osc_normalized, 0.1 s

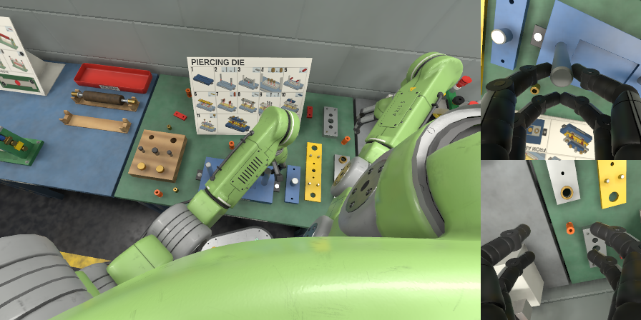R 352 -518 189, 0 0 -100, 59 81 0, 66, tips 18 -41 147, 18 41 147, -18 41 147, -18 -41 147. L 326 -158 144, 0 0 -100, 4 100 0, 17, tips 19 17 146, 18 -16 147, -18 -6 143, -18 6 143. Base. Head -13 67. Camera 89 -16 830, 38 -9 -92, -23 -97 0

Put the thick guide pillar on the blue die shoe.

[0.000, 0.000, 0.000, 0.000, 0.000, 0.000, -0.05, 0.000, 0.000, 0.000, 0.000, 0.000, 0.000, 0.000, 0.000, 0.000, 0.000, 0.000, 0.000, 0.000, 0.001, -0.004, 0.000, 0.000, 0.000, 0.97, 0.000, 0.000, 0.000, 0.000, 0.000, 0.000, 0.000, 0.000, 0.000, 0.000, 0.000, 0.000, 0.000, 0.000, 0.000, 0.000, 0.000]
